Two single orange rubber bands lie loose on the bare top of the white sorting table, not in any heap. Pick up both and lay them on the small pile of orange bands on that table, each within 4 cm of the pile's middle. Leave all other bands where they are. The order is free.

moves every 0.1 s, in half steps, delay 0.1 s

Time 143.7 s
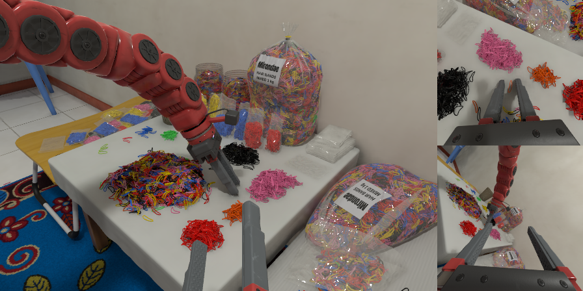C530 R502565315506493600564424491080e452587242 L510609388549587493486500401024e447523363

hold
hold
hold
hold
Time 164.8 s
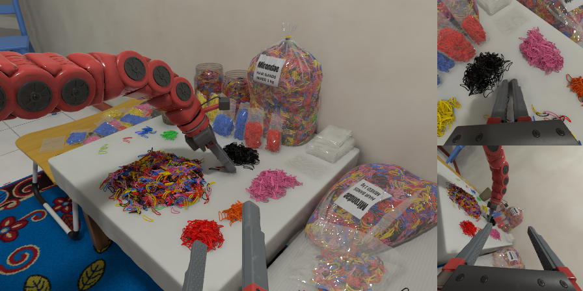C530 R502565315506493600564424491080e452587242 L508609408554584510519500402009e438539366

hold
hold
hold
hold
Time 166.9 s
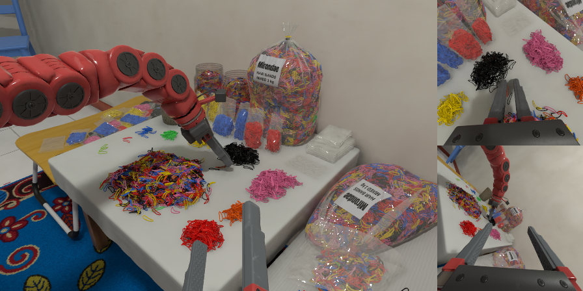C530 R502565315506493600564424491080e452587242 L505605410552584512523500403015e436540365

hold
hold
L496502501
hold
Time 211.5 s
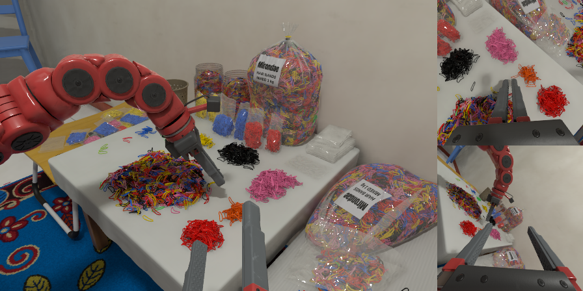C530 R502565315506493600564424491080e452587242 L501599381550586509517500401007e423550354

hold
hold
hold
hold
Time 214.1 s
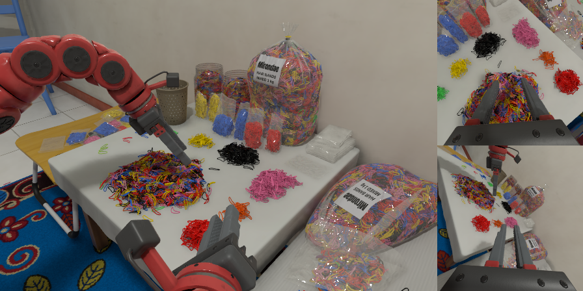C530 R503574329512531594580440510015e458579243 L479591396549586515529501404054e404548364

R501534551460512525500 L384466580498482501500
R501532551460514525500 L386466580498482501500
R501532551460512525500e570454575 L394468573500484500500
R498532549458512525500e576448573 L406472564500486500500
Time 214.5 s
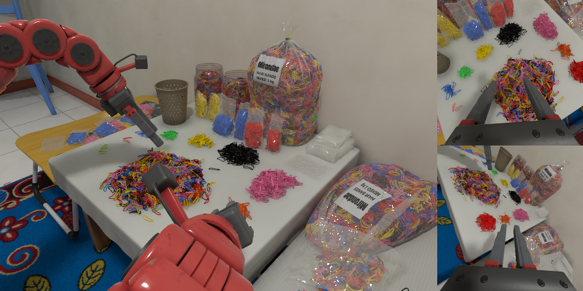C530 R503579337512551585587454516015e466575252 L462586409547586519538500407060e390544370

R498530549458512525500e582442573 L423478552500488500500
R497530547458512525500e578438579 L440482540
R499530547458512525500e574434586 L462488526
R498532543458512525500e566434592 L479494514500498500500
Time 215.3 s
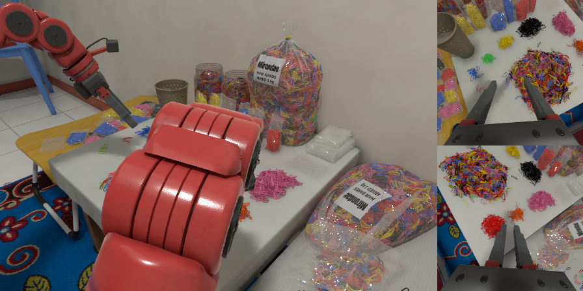C530 R502589352501584554598488517015e487558276 L446581420545586523545500411060e380540374

R494534538474508515500e517452573
R494544551e498472562
R494550549494502502500
R497546541 L500500500
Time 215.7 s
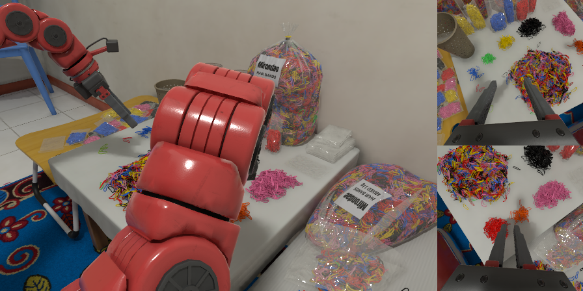C530 R502594358494592539599501514015e490550288 L446581420545586523545500411060e380540374

R498532524
hold
hold
hold
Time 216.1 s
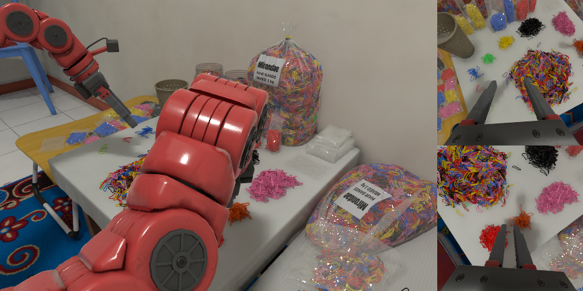C530 R501599363494592538599501513015e488551293 L446581420545586523545500411060e380540374

hold
hold
hold
hold
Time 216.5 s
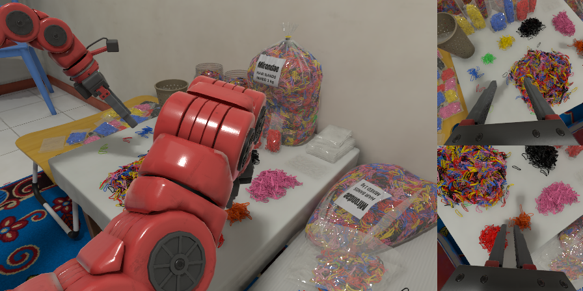C530 R501600363495592539599500513015e488551292 L446581420545586523545500411060e380540374

hold
hold
hold
hold
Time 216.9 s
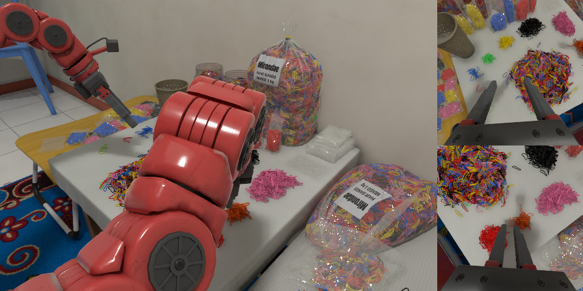C530 R501600363495592539599500513015e488551292 L446581420545586523545500411060e380540374

hold
hold
hold
hold
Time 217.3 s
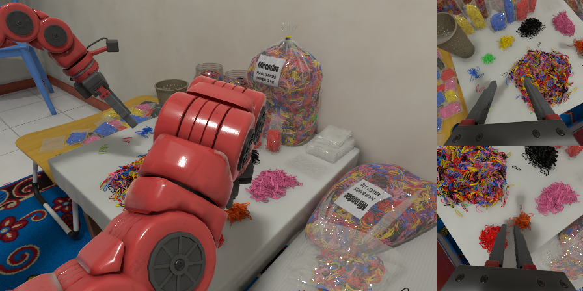C530 R501600363495592539599500513015e488551292 L446581420545586523545500411060e380540374

hold
hold
hold
hold
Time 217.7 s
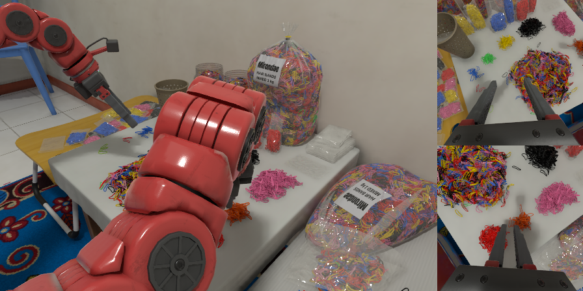C530 R501600363495592539599500513015e488551292 L446581420545586523545500411060e380540374

hold
hold
hold
hold
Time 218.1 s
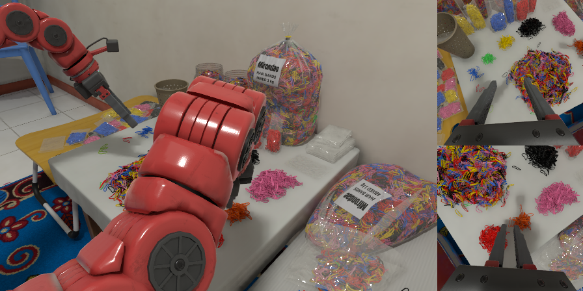C530 R501600363495592539599500513015e488551292 L446581420545586523545500411060e380540374

hold
hold
hold
hold
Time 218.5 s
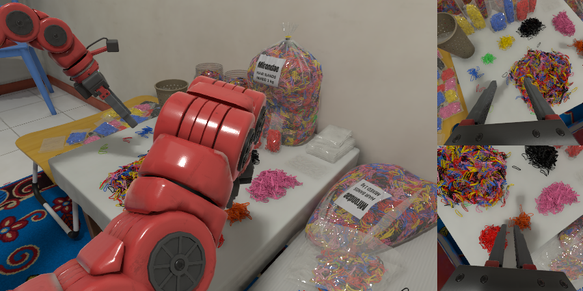C530 R501600363495592539599500513015e488551292 L446581420545586523545500411060e380540374

hold
hold
hold
hold
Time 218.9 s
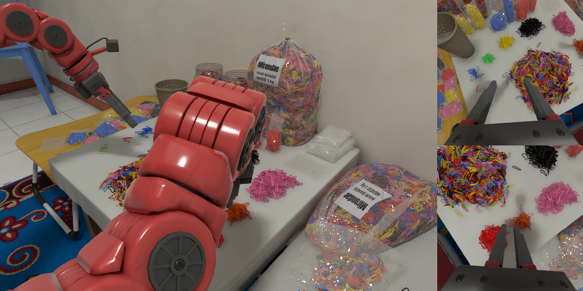C530 R501600363495592539599500513015e488551292 L446581420545586523545500411060e380540374

hold
hold
hold
hold
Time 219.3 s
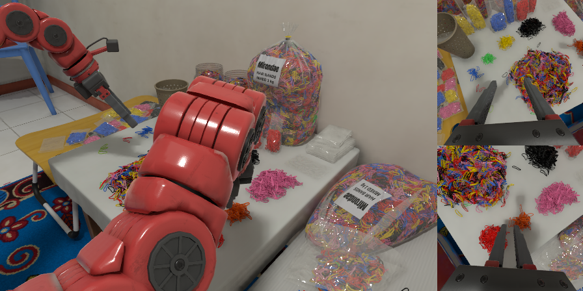C530 R501600363495592539599500513015e488551292 L446581420545586523545500411060e380540374

hold
hold
hold
hold
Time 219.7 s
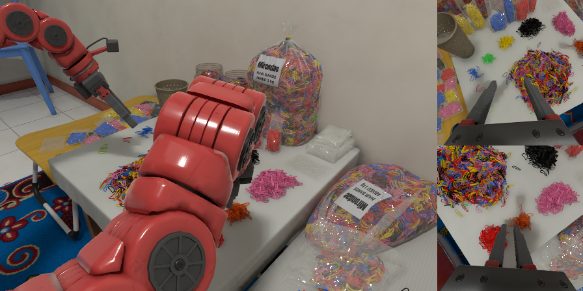C530 R501600363495592539599500513015e488551292 L446581420545586523545500411060e380540374

hold
hold
hold
hold
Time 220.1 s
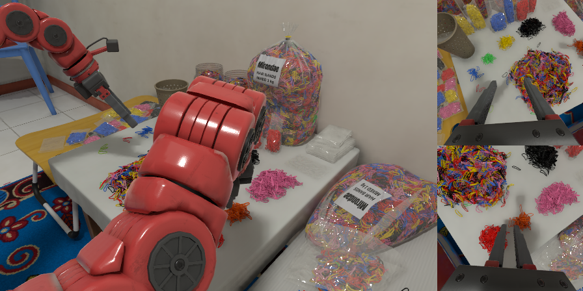C530 R501600363495592539599500513015e488551292 L446581420545586523545500411060e380540374

hold
hold
hold
hold
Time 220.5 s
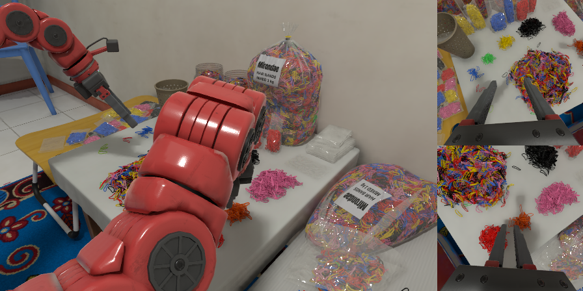C530 R501600363495592539599500513015e488551292 L446581420545586523545500411060e380540374

hold
hold
hold
hold
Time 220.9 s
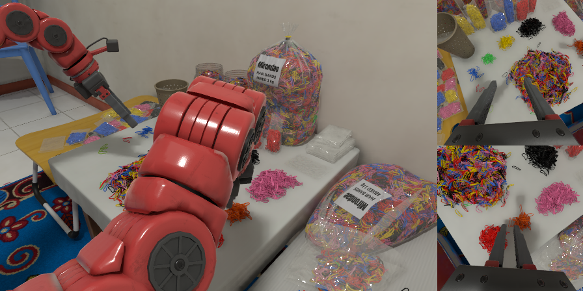C530 R501600363495592539599500513015e488551292 L446581420545586523545500411060e380540374

hold
hold
hold
hold
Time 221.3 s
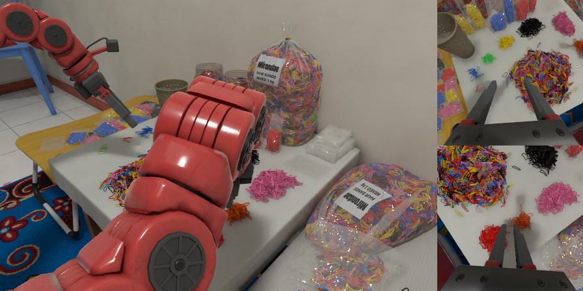C530 R501600363495592539599500513015e488551292 L446581420545586523545500411060e380540374

hold
hold
R498510507
R495522517
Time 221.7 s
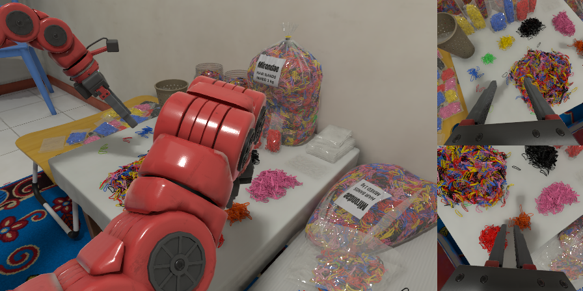C530 R501600363495592539599500513015e488551292 L446581420545586523545500411060e380540374

R493534523
R492540526
R493544522
R494542515
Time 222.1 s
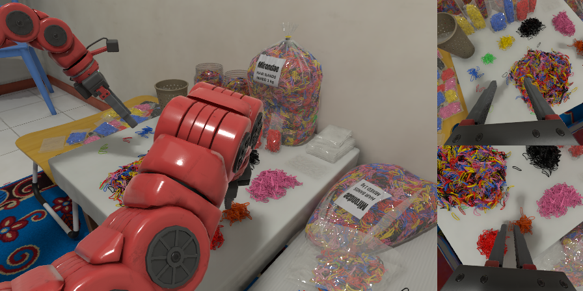C530 R501603366494592539599500513015e486552295 L446581420545586523545500411060e380540374

R496536508
R499528503
hold
R499510498
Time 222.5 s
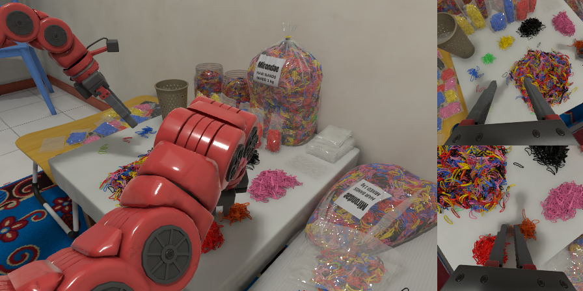C530 R500609368494592539599500513015e484555297 L446581420545586523545500411060e380540374

R499506498
hold
hold
hold
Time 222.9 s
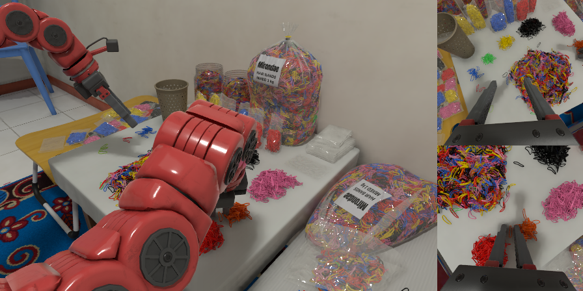C530 R500610368495592539599500513015e484555297 L446581420545586523545500411060e380540374

hold
hold
hold
hold
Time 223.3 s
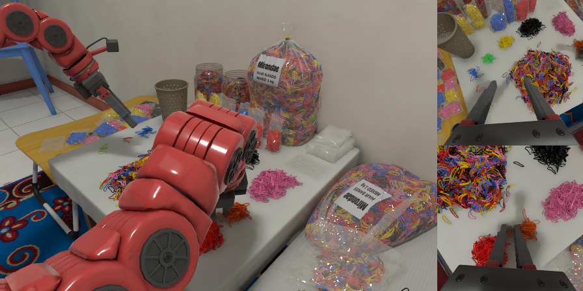C530 R500610368495592539599500513015e484555297 L446581420545586523545500411060e380540374

hold
hold
hold
hold
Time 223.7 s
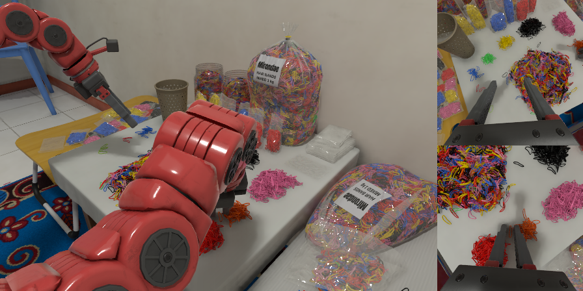C530 R500610368495592539599500513015e484555297 L446581420545586523545500411060e380540374

hold
hold
hold
hold
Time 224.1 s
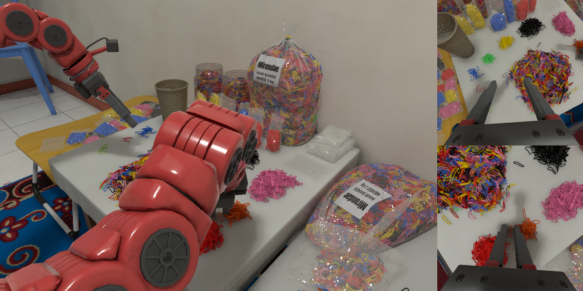C530 R500610368495592539599500513015e484555297 L446581420545586523545500411060e380540374

hold
hold
hold
hold
hold
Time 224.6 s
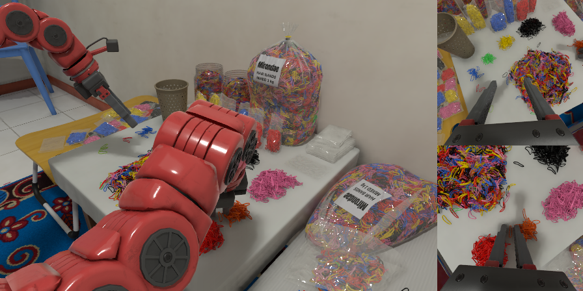C530 R500610368495592539599500513015e484555297 L446581420545586523545500411060e380540374

hold
hold
hold
R499506498500500500497
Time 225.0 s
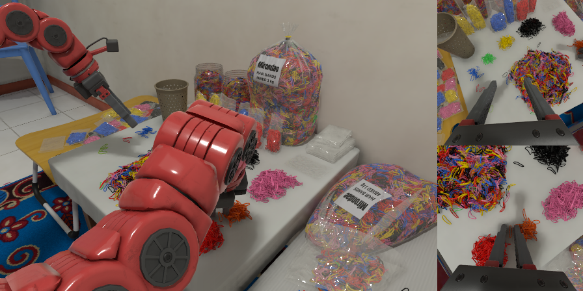C530 R500610368495592539599500513015e484555297 L446581420545586523545500411060e380540374

hold
hold
R502504499500500500497
hold
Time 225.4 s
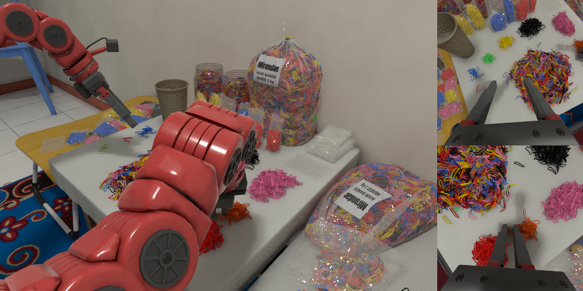C530 R500610368495592539599500513013e484555297 L446581420545586523545500411060e380540374

R502504499500500500497
hold
hold
hold
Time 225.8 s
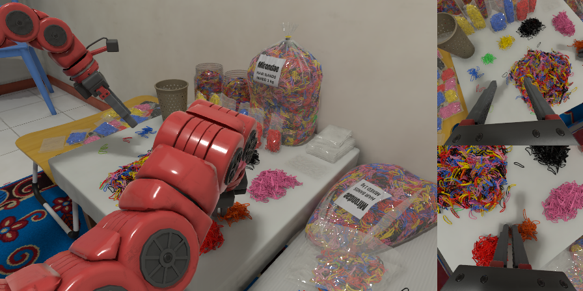C530 R500609368495592539599500514007e484555297 L446581420545586523545500411060e380540374

hold
R501506497498500501496
R501502497
R500496500
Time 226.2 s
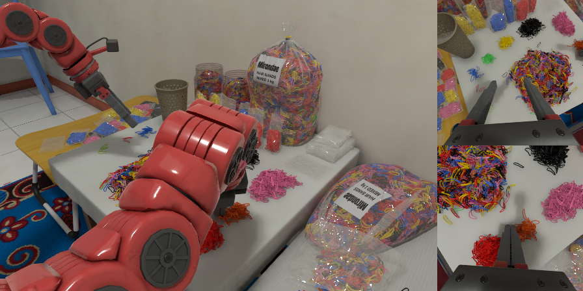C530 R500609368495592539599500514000e484555297 L446581420545586523545500411060e380540374

R500486500
R500474500
R506464500
R516462503
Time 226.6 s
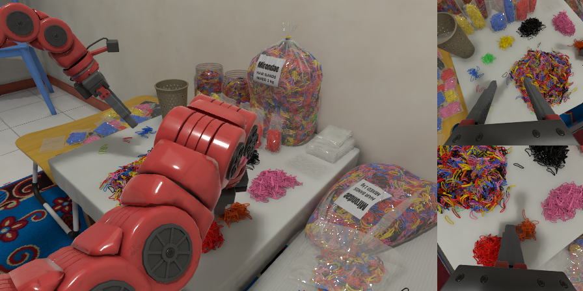C530 R500607368494592538599500514000e484554297 L446581420545586523545500411060e380540374

R530470507
R537482508
R537498508
R530508507
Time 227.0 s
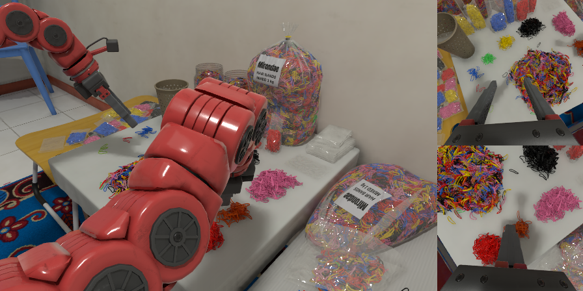C530 R503603369494592538599501514000e486550299 L446581420545586523545500411060e380540374

R519514506501500497500
R509518501
hold
hold
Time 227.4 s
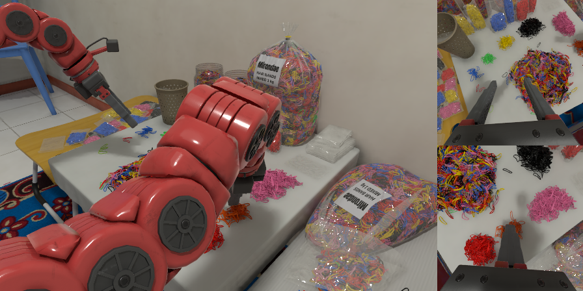C530 R507604370494592539599500514000e487549301 L446581420545586523545500411060e380540374

R499504498
hold
hold
hold
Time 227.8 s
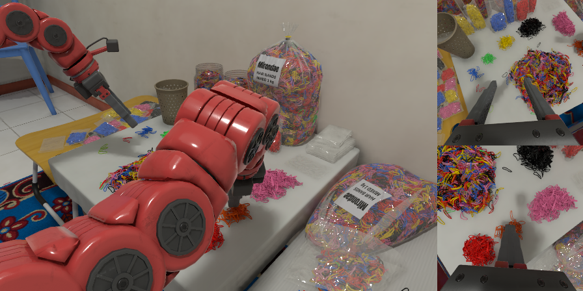C530 R507605370495592539599500514000e487550301 L446581420545586523545500411060e380540374

hold
hold
hold
hold
hold
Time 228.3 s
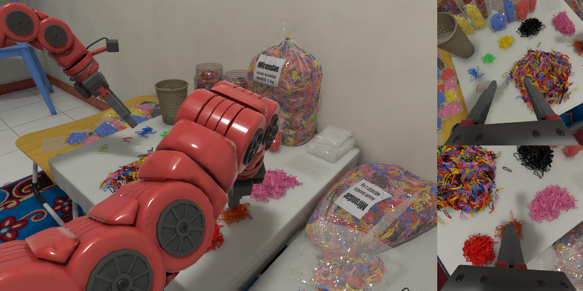C530 R507605370495592539599500514000e487550301 L446581420545586523545500411060e380540374

hold
hold
hold
hold
hold
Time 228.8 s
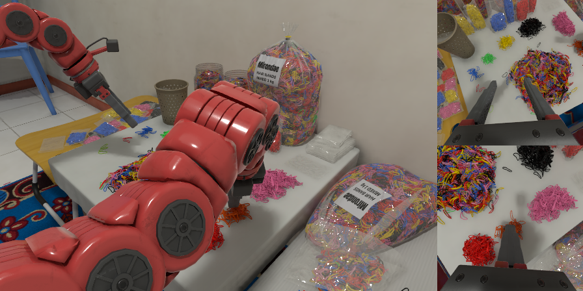C530 R507605370495592539599500514000e487550301 L446581420545586523545500411060e380540374

hold
hold
hold
hold
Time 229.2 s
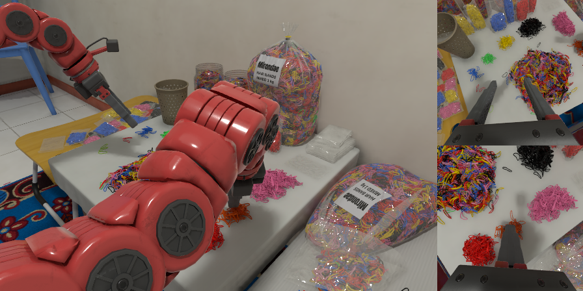C530 R507605370495592539599500514000e487550301 L446581420545586523545500411060e380540374

hold
hold
hold
hold
hold
